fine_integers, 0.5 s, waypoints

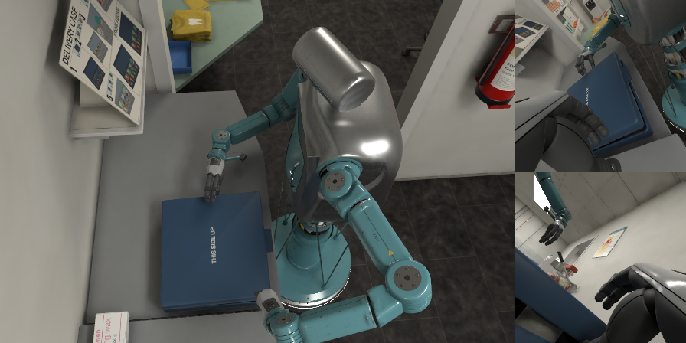R 392 65 82, 12 82 -56, 19 54 82, 57, tips 15 10 124, 21 83 125, 4 82 125. L 241 488 202, 0 0 -100, -38 93 0, 31, tips 15 -24 124, 21 -70 125, 4 -69 125. Base. Camera 337 839 1454, -6 -54 -84, -100 5 4
39201,6548,8189,3536,27449,14604,5703,1467,1030,12437,2126,8251,12518,382,8213,12531,24121,48781,20240,-6026,30802,34,3088,1475,-2372,12417,2102,-6976,12523,418,-6944,12536,0,0,0

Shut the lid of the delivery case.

39147,6411,7939,3531,27451,14599,5307,1534,1426,12435,2121,8205,12591,387,8206,12600,24115,48782,20241,-6001,30822,42,3099,1457,-2384,12390,2154,-6986,12541,421,-6962,12561,1,14,0
